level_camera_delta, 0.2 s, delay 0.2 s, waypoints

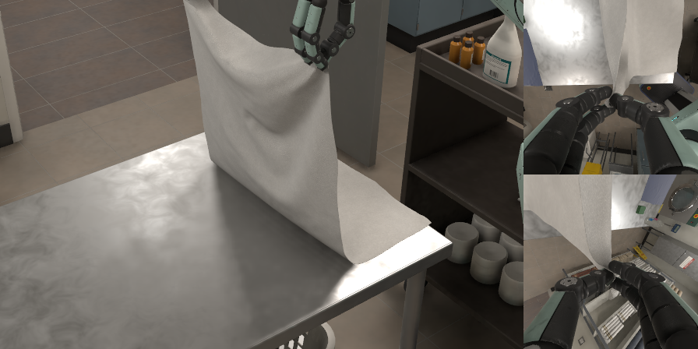R -142 712 1716, -76 65 -6, -51 -65 -55, 0, tips 0 -7 177, 15 5 179, -15 9 178. L 97 694 1370, -17 98 -10, 80 20 56, 0, tips 0 9 177, 15 -6 179, -15 -2 178. Camera 1191, 0 57 82, 100 0 0

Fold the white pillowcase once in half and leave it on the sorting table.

R466485474500501512501t500526485i500480490m500480490 L463488474495499506501t500475486i500522489m500518490
